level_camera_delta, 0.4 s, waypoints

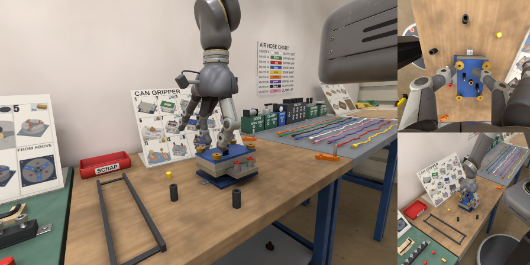R 33 116 438, -6 100 1, -53 -4 85, 34, tips 0 -30 176, 30 125 157, 0 28 178, -30 123 158. Base. Camera 241, -1 22 98, 100 6 0

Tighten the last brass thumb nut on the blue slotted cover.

R503510492507432501501t500500500i500500500m500500500r500502498 B500500499
